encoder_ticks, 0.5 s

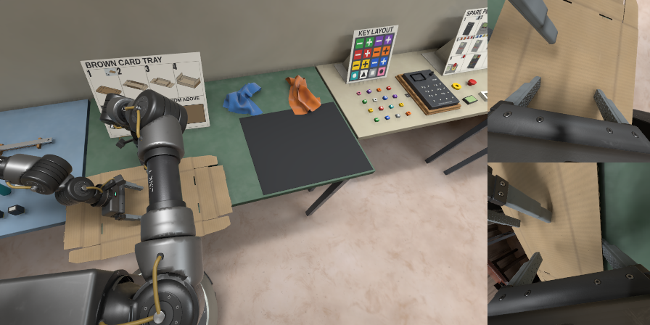R joints 97 -1 -129 67 -73 47 54, 494 -115 824, -49 -7 -87, 86 11 -50, 108. L joints 83 12 -107 118 -43 -25 100, 390 -61 809, 7 -54 -84, -99 -13 0, 102. Torso joints 677. Base. Camera 85 -363 1606, 47 -9 -88, -12 -99 4
3148,2033,575,2805,1213,2582,2664,108,2989,2189,830,3386,1561,1769,3188,102,677,0,0,2048

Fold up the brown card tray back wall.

3146,2032,574,2803,1215,2582,2663,108,2966,2188,812,3364,1584,1761,3159,105,678,0,0,2048
